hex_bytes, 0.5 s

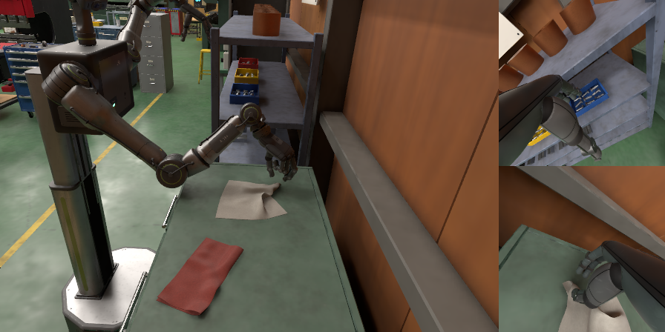R 133 572 1025, 0 100 1, 94 0 -34, 33, tips 18 31 148, 28 81 150, 8 81 149, -11 48 78, -26 46 71. L -248 210 1700, 0 100 0, -100 0 2, 114, tips 18 13 147, 25 -124 148, 5 -125 149, -15 -125 145, -33 -123 122. Camera 1707, 2 47 88, 100 -5 0

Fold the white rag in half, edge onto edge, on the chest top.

8207EE98D8078018A2B768008008008008008008008008008008008008008008007FC804802800800800000800800800800800800800800800800800800800800800
